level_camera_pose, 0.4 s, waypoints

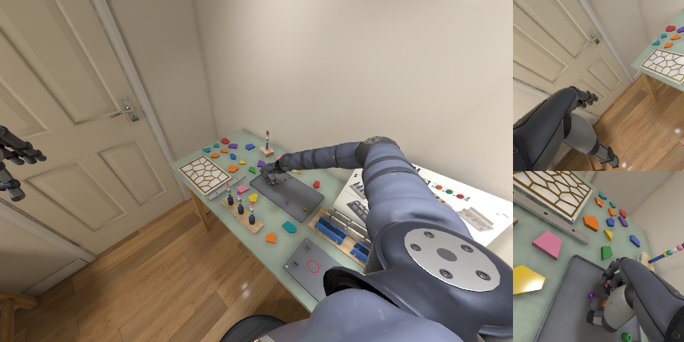R 56 646 603, 0 100 0, -58 0 82, 13, tips 18 27 106, 17 67 108, 7 43 74, -10 40 66, -21 39 60. L -441 230 235, 0 100 0, 51 0 -86, 96, tips 15 12 123, 21 -106 124, 4 -106 125, -13 -107 122, -28 -104 102. Base. Head -31 44. Camera 669, 0 69 73, 100 0 0
R514661401500600500442500582013t500500500i500500500m500500500r500500500l500500500 L390557309500600500551500414096t500500500i500500500m500500500r500500500l500500500 B500500500 E500500

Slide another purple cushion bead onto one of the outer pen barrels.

R514667401500600500442500582013m500500499r500500499 L390558309 E501500
